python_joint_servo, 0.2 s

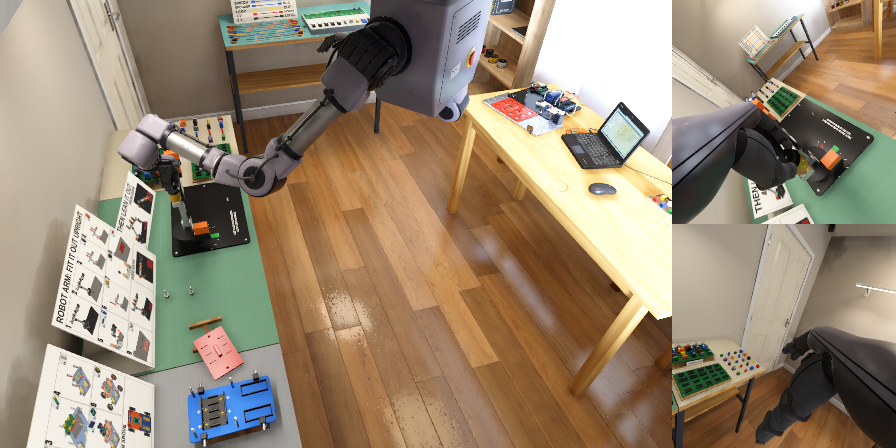R joints -8 14 136 10 -64 29, 473 -277 1246, 43 27 -86, 90 -22 38, 96, tips 15 -12 123, 26 105 124, 5 106 125, -16 106 122, -40 102 103. L joints 27 32 75 60 -85 -59, 547 426 1108, -1 2 -100, -59 80 2, 18, tips 15 -31 124, 22 -64 126, 5 -64 125, -12 -57 121, -30 -58 109. Torso joints 795. Base. Camera -427 1020 1947, 41 -60 -69, -83 -56 0
right.servo_j([-0.139, 0.248, 2.373, 0.177, -1.118, 0.506])
right.gripper.move(0.096)
right.move_thumb(0.015, -0.012, 0.123)
right.move_index(0.026, 0.105, 0.124)
right.move_middle(0.005, 0.106, 0.125)
right.move_ring(-0.016, 0.106, 0.122)
right.move_little(-0.040, 0.102, 0.103)
left.servo_j([0.463, 0.555, 1.311, 1.049, -1.489, -1.031])
left.gripper.move(0.018)
left.move_thumb(0.015, -0.031, 0.124)
left.move_index(0.022, -0.064, 0.126)
left.move_middle(0.005, -0.064, 0.125)
left.move_ring(-0.012, -0.057, 0.121)
left.move_little(-0.030, -0.058, 0.109)
torso.move(0.795)
base.move(0.000, 0.000, 0.000)

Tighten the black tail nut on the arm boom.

right.servo_j([-0.140, 0.251, 2.374, 0.178, -1.119, 0.508])
left.servo_j([0.606, 0.520, 1.108, 1.062, -1.663, -1.359])
left.gripper.move(0.019)
left.move_index(0.022, -0.064, 0.125)
left.move_middle(0.005, -0.064, 0.126)
left.move_ring(-0.012, -0.058, 0.121)
left.move_little(-0.030, -0.059, 0.109)
